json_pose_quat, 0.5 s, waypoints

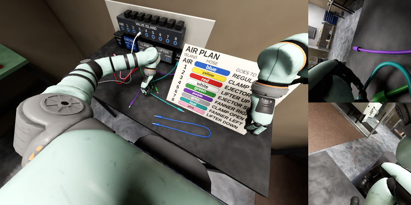R 341 -164 193, 11 -12 -99, -98 -18 -8, 12, tips 15 22 90, 14 57 92, 5 37 62. L 382 255 25, -6 -37 -93, 98 -22 3, 0, tips 14 -30 91, 16 -44 92, 5 -38 53. Base. Head 30 56. Camera 101 36 536, 41 28 -87, 50 -87 -5
{"right": {"position": [0.341, -0.164, 0.193], "rotation": [0.012, 0.764, -0.641, 0.079], "gripper": 0.012, "thumb": [0.015, 0.022, 0.090], "index": [0.014, 0.057, 0.092], "middle": [0.005, 0.037, 0.062]}, "left": {"position": [0.382, 0.255, 0.025], "rotation": [0.131, 0.768, 0.611, -0.140], "gripper": 0.000, "thumb": [0.014, -0.030, 0.091], "index": [0.016, -0.044, 0.092], "middle": [0.005, -0.038, 0.053]}, "base": [0.000, 0.000, 0.000], "head": [0.522, 0.977]}

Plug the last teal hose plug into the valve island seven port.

{"right": {"thumb": [0.014, 0.022, 0.091], "index": [0.014, 0.058, 0.091]}, "left": {"position": [0.380, 0.260, 0.026], "rotation": [0.132, 0.789, 0.584, -0.139], "thumb": [0.016, -0.040, 0.086], "index": [0.017, -0.035, 0.087]}}
